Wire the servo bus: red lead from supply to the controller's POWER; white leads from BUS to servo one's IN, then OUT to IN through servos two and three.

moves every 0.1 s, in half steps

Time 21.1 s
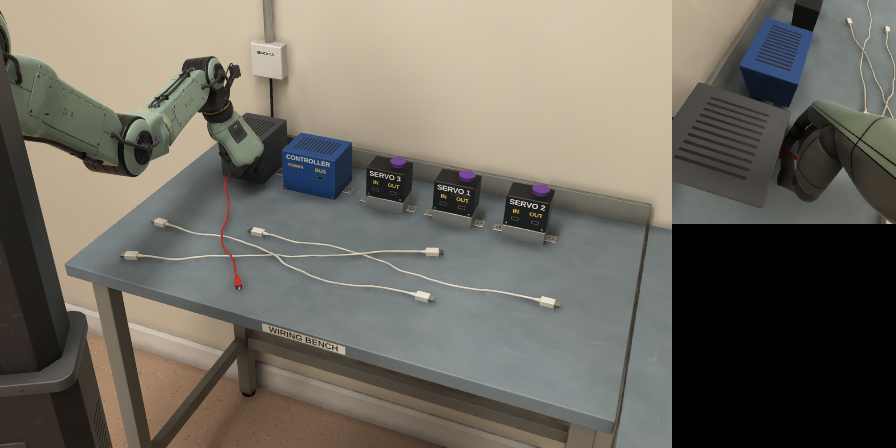C532 R444698638475584549575548455000t516542628i524568632m508554576r487552567e408634539

R500496500t500499500i500501500
R503494499t500499499i500500499
R503492497t500497499i500502499
R506486494t502493500i499508498m500499504r500498504
R508478488499500497500t504493501i499509499m500499508r500497507
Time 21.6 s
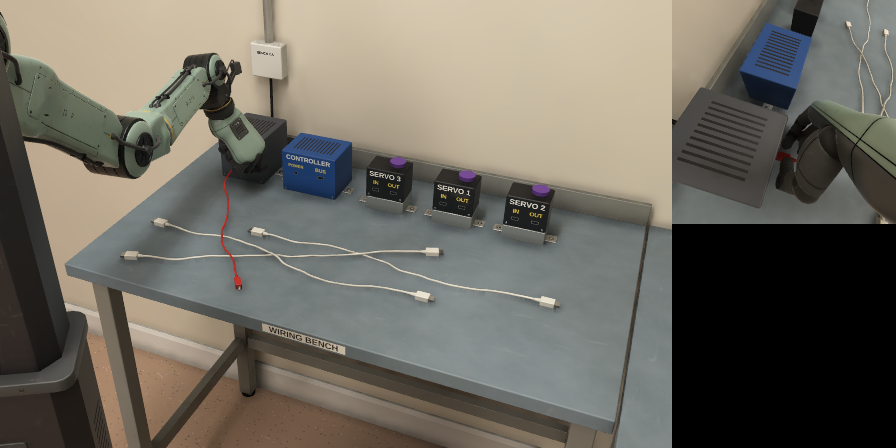C532 R446695637475584548575548455008t517537627i524574631m508553579r487551569e408634538

R502470480494500492500t505496502i499506500m500498509r500497508
R498466472492500485500t504500501i500501500m500500507r500499507
R496470474490500484500m500500505r500499505
R494480479492500487500r500500504
R495490488m500500502
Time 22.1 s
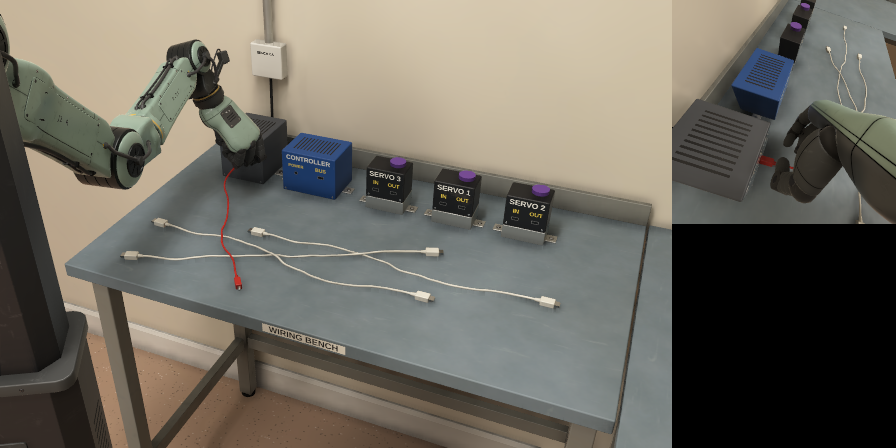C532 R445688631485589543580536453010t522535628i524577631m508552588r487548579e405638536

hold
hold
R502502486493494496500t501498500i500502500
R504504468487490490500t500495500i499505500
R503506451482486484500t500495500
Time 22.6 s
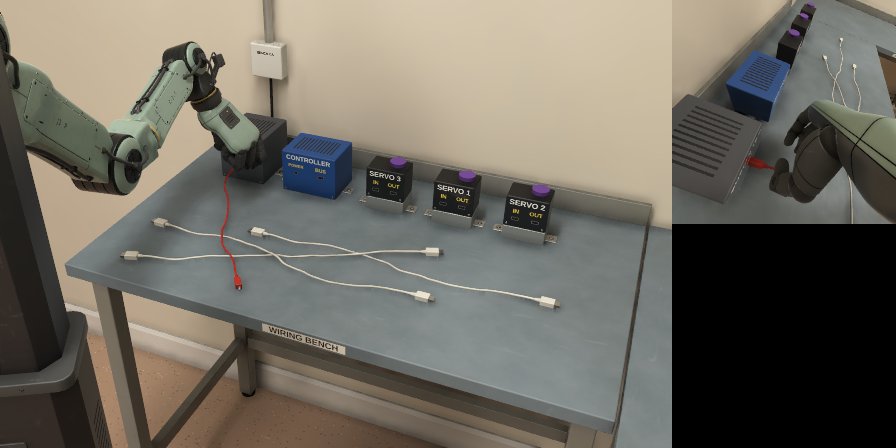C532 R446688626488593536585528455015t522532628i523581631m508552589r487549580e403640534

R504508440478482483500
R506508435476480482500
R506506433476482482500
R505506430474482482500
R506504428474480482500
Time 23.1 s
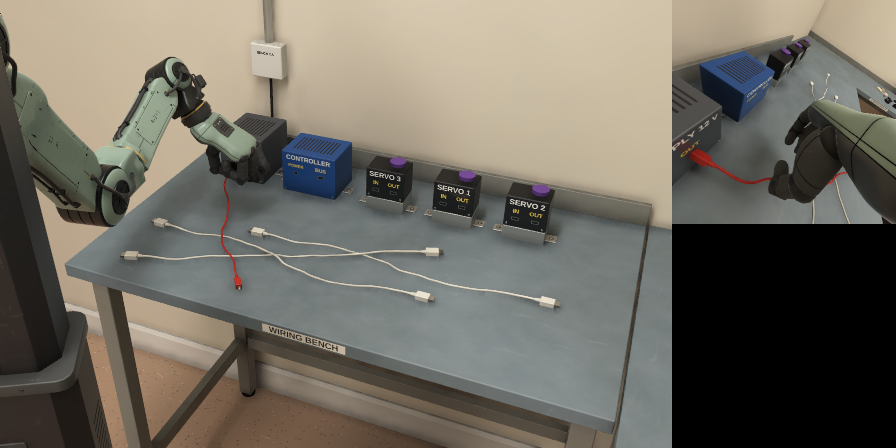C532 R448690606500599513595504468018t522530628i523582631m508552589r487549580e399649524

R506502426474482483500
R506502426471482487500
R507502425470482489500
R507500425469484490500
R507500425468486494500
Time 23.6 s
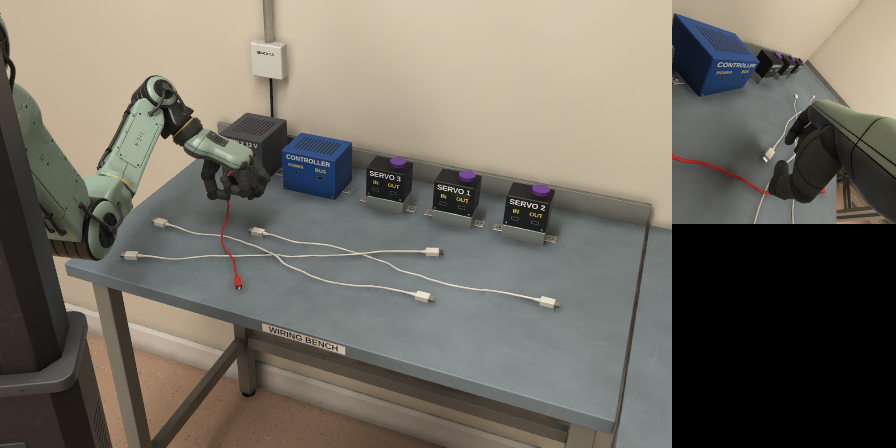C532 R450690584511599487598487486018t522530628i523582631m508552589r487549580e395657511

R506500426467486498500
R507502429466488500500
R506504433466488502500
R507506437465488504500
R506506439465490504500
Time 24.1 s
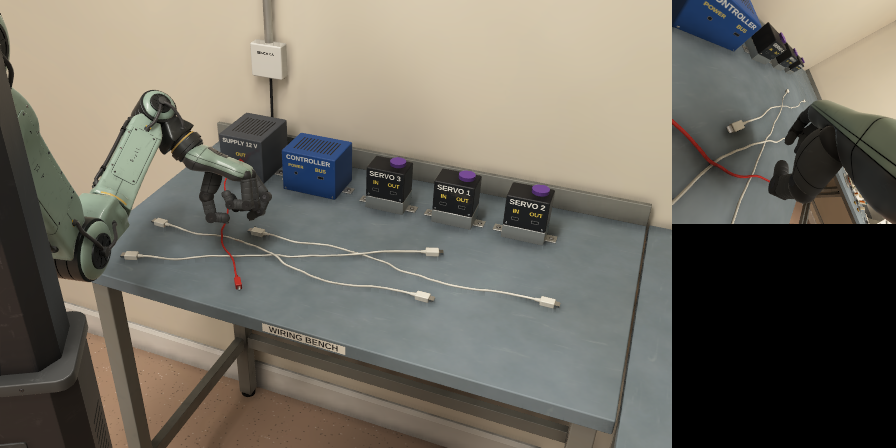C532 R452691564513590458599487502018t522530628i523582631m508552589r487549580e394661503

R506508441465490504500
R505510443465490506500
R505512445465488506500
R505516445465488504500
R504522447468490503500
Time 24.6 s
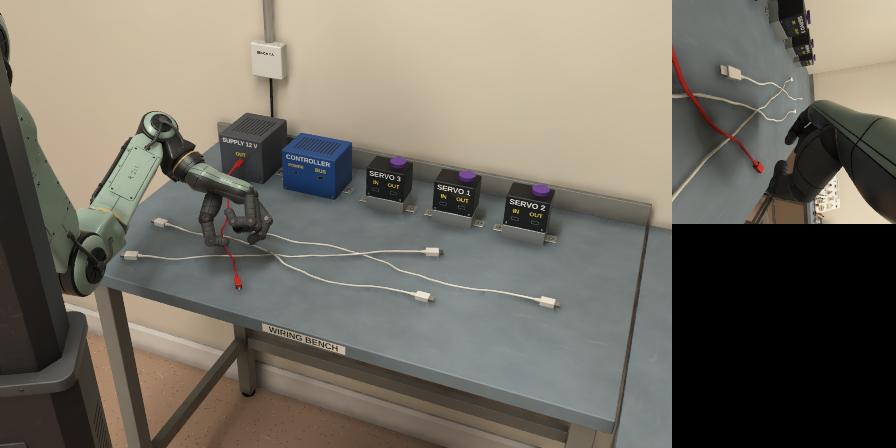C532 R453693547515573433599495516018t522530628i523582631m508552589r487549580e394663496

R504526453470490503500
R504526466476492503500
R503524478485494502500
R500516487491496501500
R499508496
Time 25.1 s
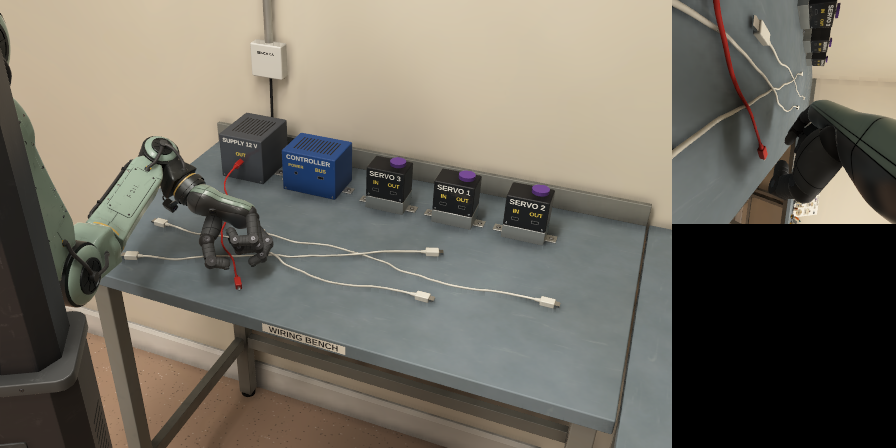C532 R454699539518561423597500522018t522530628i523582631m508552589r487549580e393664492

hold
R500500500
hold
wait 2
R498512499t500503500i500496500
R499524497i501496499
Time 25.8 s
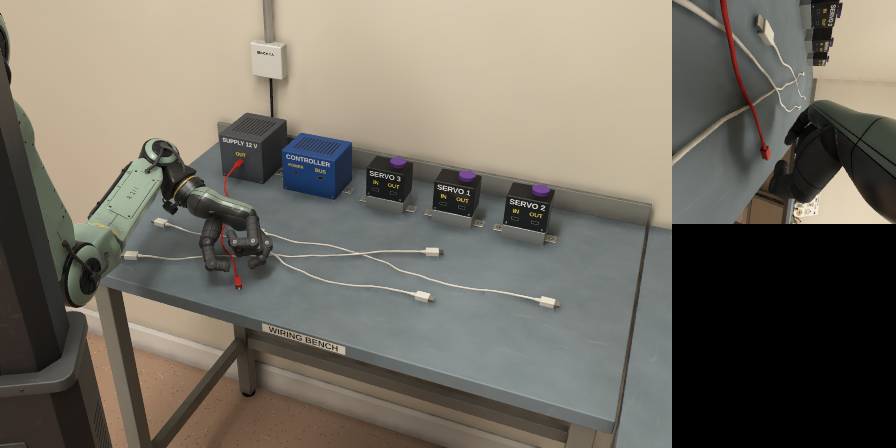C532 R454701539517561423598500522016t522532628i523580631m508552589r487549580e392664491

R499530497t501512496i502488495m500500497r500500497
R498530499503502499500t500501500i500499500m500500501r500499500
R498526499t501504499i501495499m500501500r500500499
R498518499t500496502i499505502m500501502r500500502
Rt500497501m500500501
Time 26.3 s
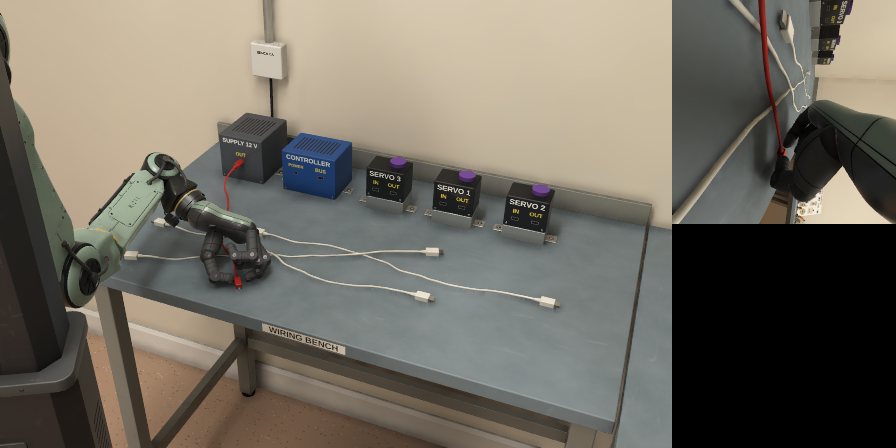C532 R453707539517561423598499521009t523536628i524576629m508553589r487548579e392664491

hold
Rt500501501i500499501
Rt500504500i501496500
Ri501495500
Rt500504500i501495500
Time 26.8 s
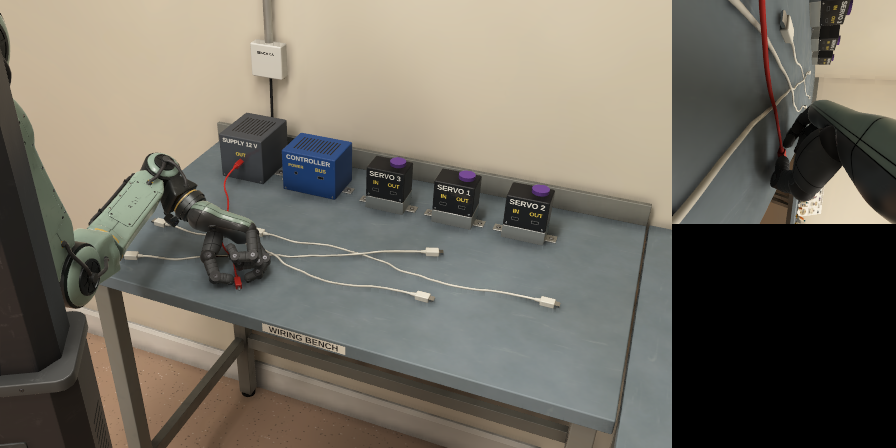C532 R453707539517562423598499521007t522538629i524574630m508552590r487548580e392664491

Rt500502500i500496500
Ri500495500
Rt500502500i500495500
Rt500503500i501495500
Rt500499500i500500501
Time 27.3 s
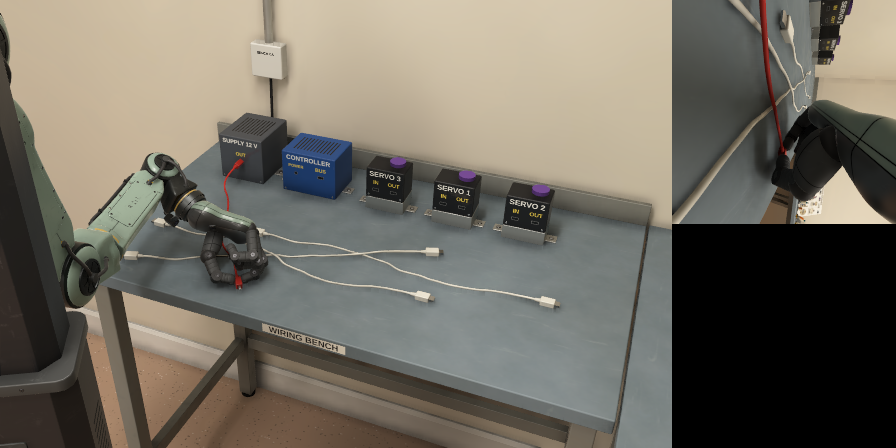C532 R453707539517562423598499521001t522540629i525568631m508552590r487548580e392664491

Rt501510495i502491495m500500498r500500498
Rt503521488i504482487m500499496r500500496
Rt504528482i506475481
Rt504527483m500500496r500500496
Rt504529483i506474481m500500496r500500497
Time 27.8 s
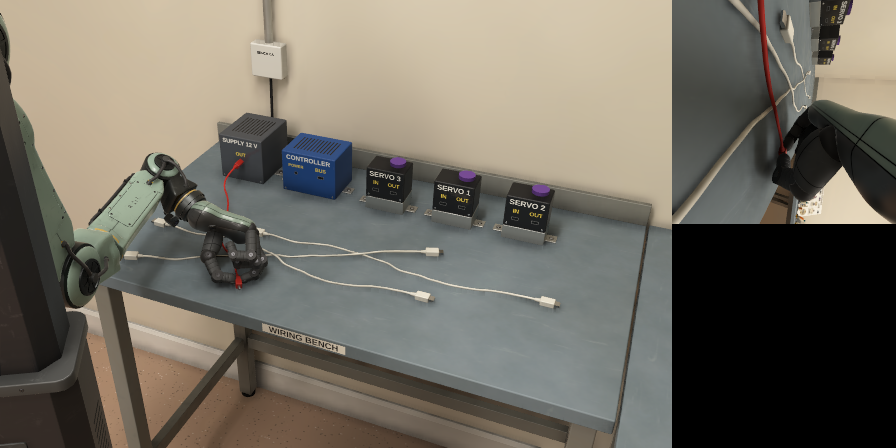C532 R453707539517562423598499521000t522542628i525568631m508552585r487549575e392664491

Rm500500496r500500497
Rt504528482m500500496r500501497
hold
R501498503500498500500m500500496r500501497
R500480508500492500500
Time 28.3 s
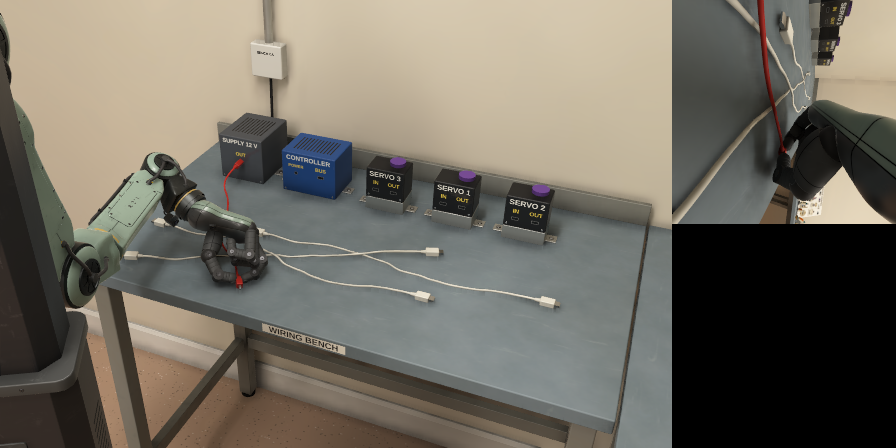C532 R454706540518562423597500523000t522542629i525568631m508552579r487550570e392664491

R499460516500484500500i506473479m500501497r500501497
R497458529500474500500
R495466536500468500500
R496476541500464500500m500501499r500501499
R498482541500464500500
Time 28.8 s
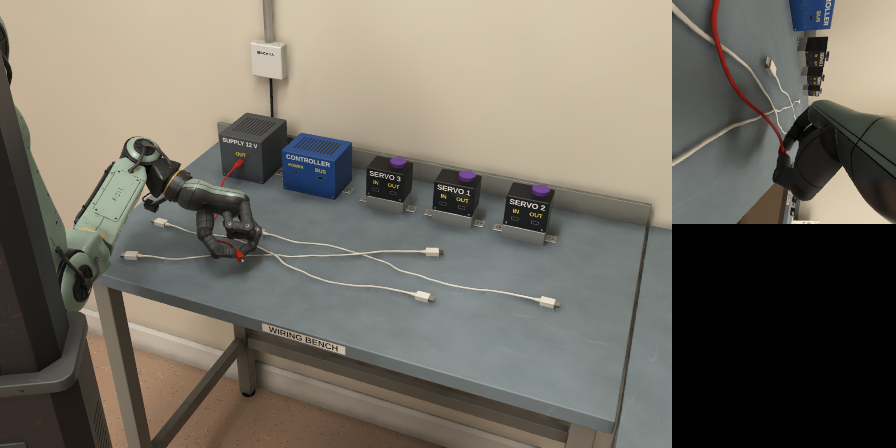C532 R454697549538562431587500549000t522542629i525568631m508553576r487551568e390665488

R496488541500464500500
R496490539500464500500
R498490539500462500500
R496490539500462500500
R496490539500464500500
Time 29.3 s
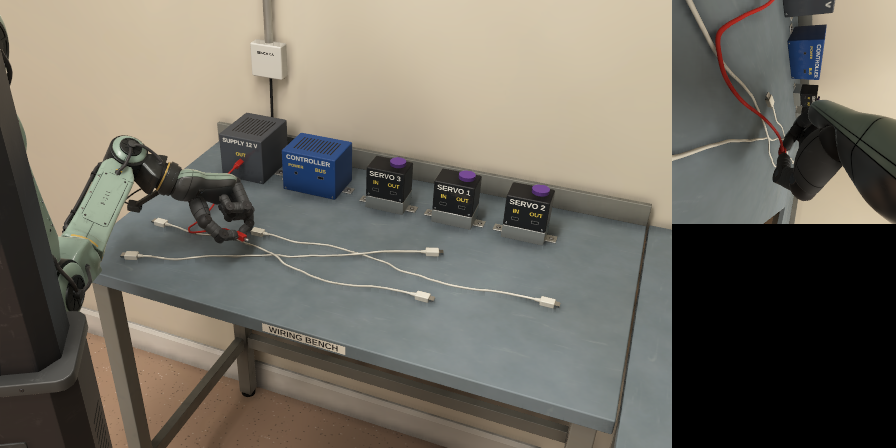C532 R454694561560561448565500576000t522542629i525568631m508554576r487551567e388666482

R498492539502464501500
R500492540502464501500
R500492540502464501500
R501492538500462500500
R501494536500462500500
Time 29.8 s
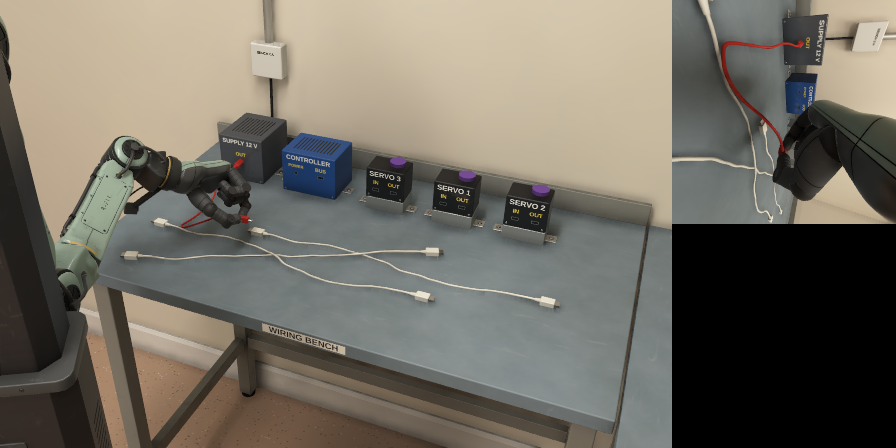C532 R454692573574561472535501594000t522542629i525568631m508554576r487551567e388667477

R503496537502464501500
R505496537502464501500
R507496538502462501500
R509496538501462503500
R512498537499464502500
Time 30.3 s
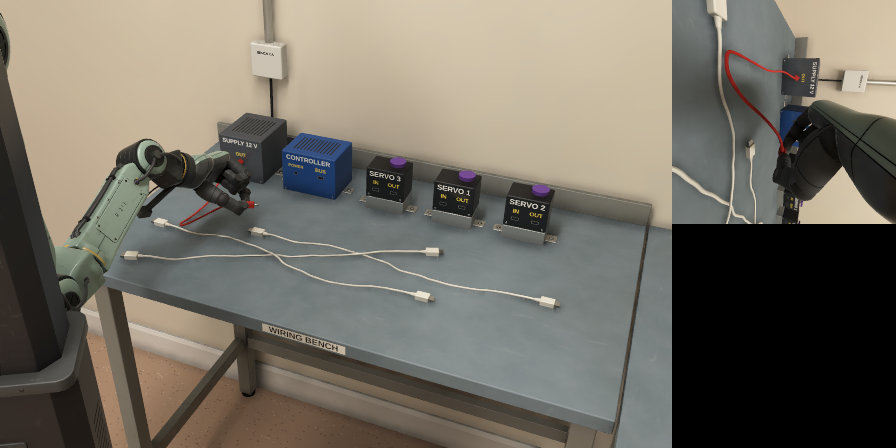C532 R456690585578562498501501600000t522542629i525568631m508554576r487551567e388667475

R512500535500464500500
R514500536502464501500
R516500536502462501500
R518502535502462501500
R520502536501464503500
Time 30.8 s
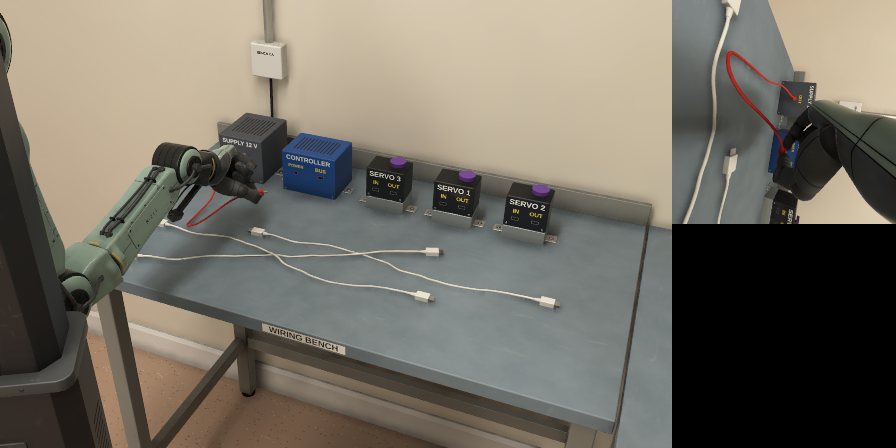C532 R460691596574562526467500594000t522542629i525568631m508554576r487551567e391667478

R523504534499464502500
R523504534500464500500
R523504534500462500500
R525504535499462502500
R527504536499464502500
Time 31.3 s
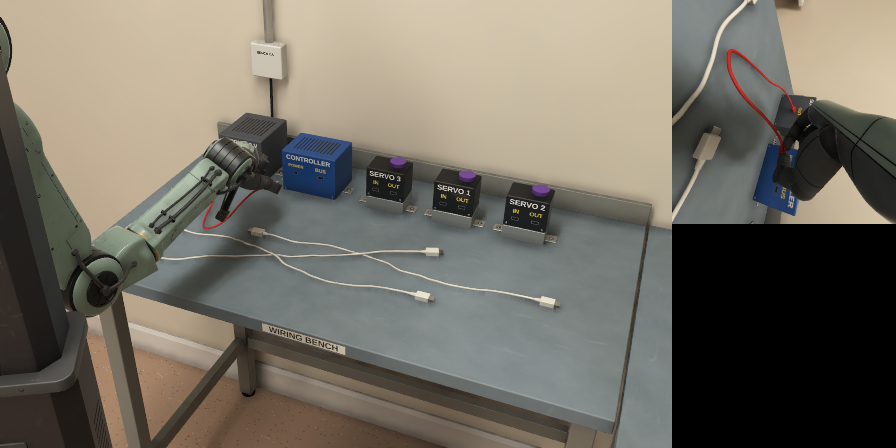C532 R466692607561562549437501578000t522542629i525568631m508554576r487551567e401664487

R525504535500464500500
R525506533500462500500
R525506533499464502500
R525508533499464502500
R523514532499466502500t505527483
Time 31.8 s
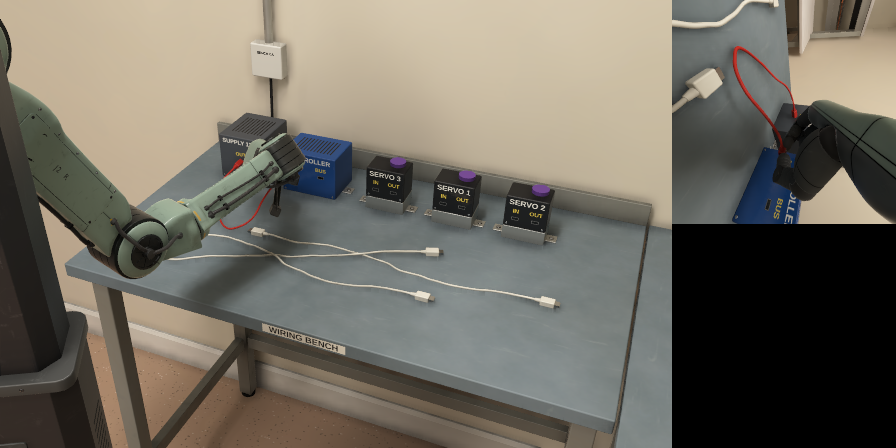C532 R472694617541562567414500552000t522542629i525568631m508554576r487551567e417656501

R519516525500474500500
R512514516500482500500
R505508506500490500500
R501502503
hold
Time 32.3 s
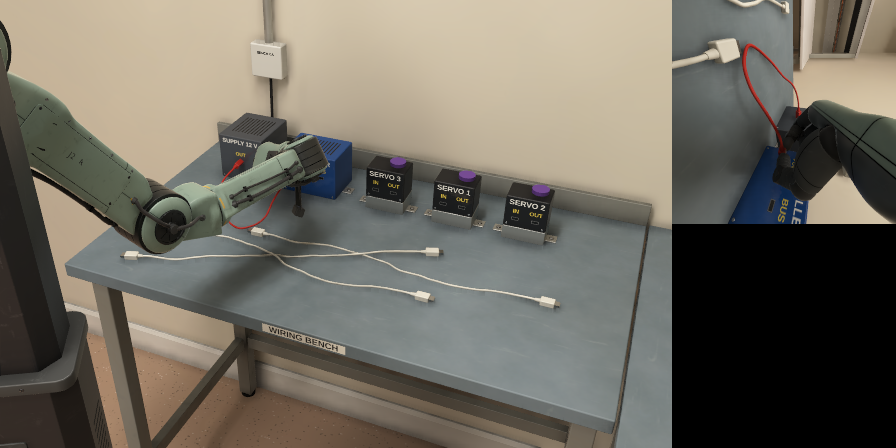C532 R474696620532562572409500541000t522542629i525568631m508554576r487551567e426650508

hold
hold
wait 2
R501500503
R503498505500498500500
R504498508
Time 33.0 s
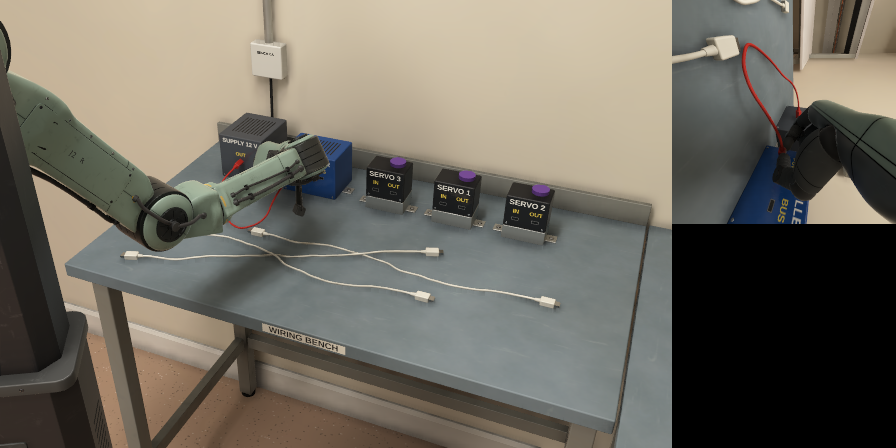C532 R474696621532562572408500540000t522542629i525568631m508554576r487551567e426649509

R506498508
R503500509
R503500509
R505498510
R505498512
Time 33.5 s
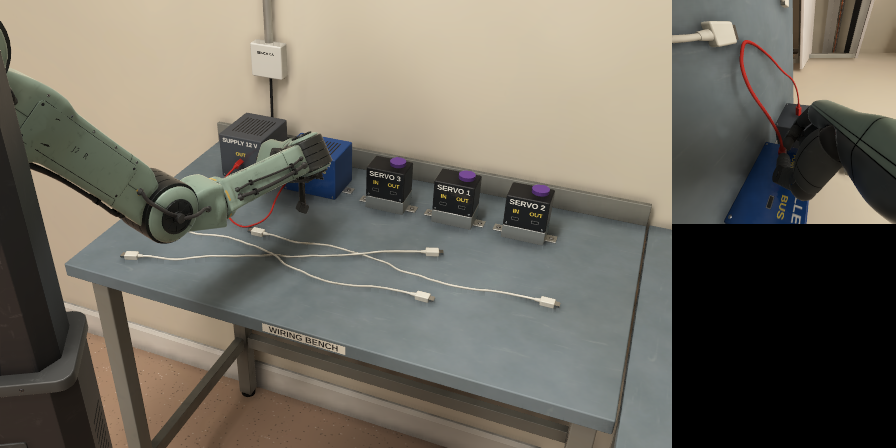C532 R476696623532562572408500540000t523542629i525568631m508554576r487551567e428647511

R505500516
R509500519
R508500521
R509500524
R511502524t503528482i506474481
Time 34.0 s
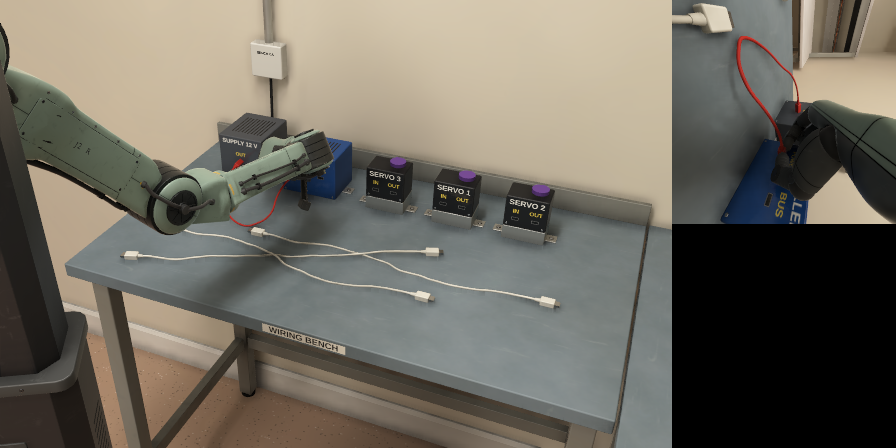C532 R476696626531562572408500540000t525542628i525567630m508554576r487551567e430644513

hold
R509500519
hold
hold
R505500512
R503500505t501522487i504479487
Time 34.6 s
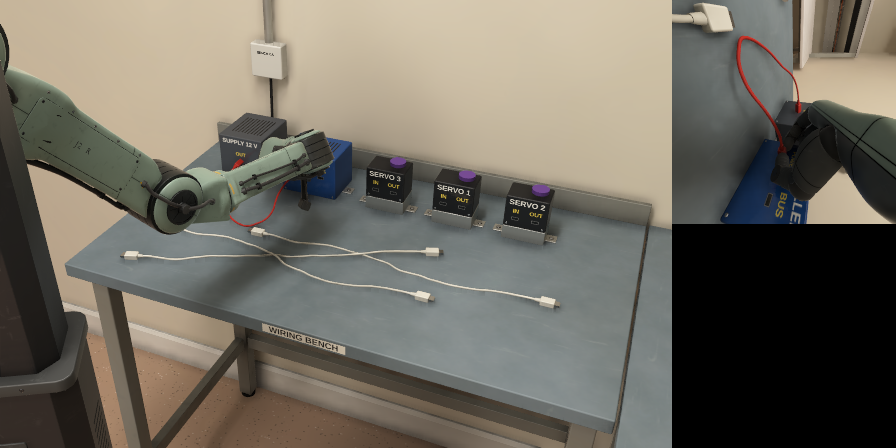C532 R476696626532562572408500540000t524541629i525567630m508554576r487551567e430645513

R501500503t500508496i501492496
R498500499t500499500i500500499
Ri500501500
R500498500t500499500
R500494500t500499499i500501500
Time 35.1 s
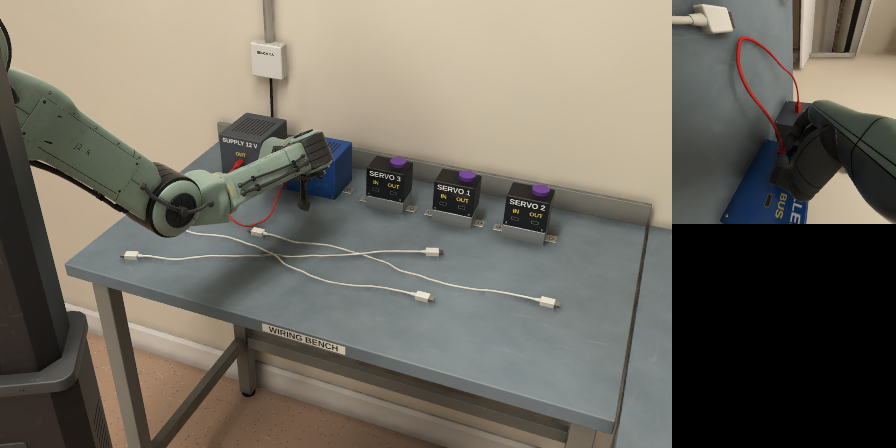C532 R476696625532562572408500540003t525539629i525568630m508554576r487551567e429645513

R500490500t500497500i499503500
R497476495t500493500i499509500m500499504r500499503
R494464486t499495500m500498508r500497507
R489460474t498499500m500498509r500497508
R485466468m500500508r500499507
